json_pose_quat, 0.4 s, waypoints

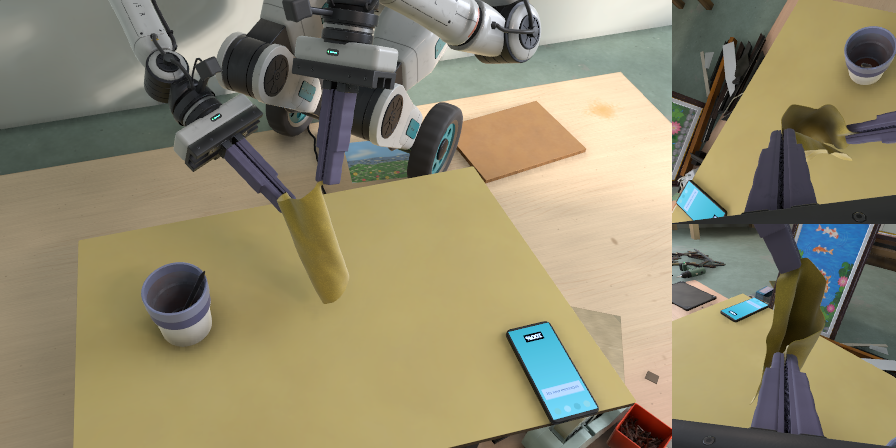R 493 174 185, 18 90 -41, 98 -19 1, 2. L 493 252 275, 53 15 -84, -12 -96 -25, 2. Camera 989 555 825, -58 -34 -74, -51 86 0
{"right": {"position": [0.493, 0.174, 0.185], "rotation": [0.344, -0.645, -0.536, -0.422], "gripper": 0.002}, "left": {"position": [0.493, 0.252, 0.275], "rotation": [0.103, -0.954, 0.092, -0.267], "gripper": 0.002}}

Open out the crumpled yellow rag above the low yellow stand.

{"right": {"position": [0.503, 0.156, 0.201], "rotation": [0.294, -0.677, -0.580, -0.345], "gripper": 0.000}, "left": {"position": [0.520, 0.259, 0.266], "rotation": [0.090, -0.912, 0.343, -0.208], "gripper": 0.000}}
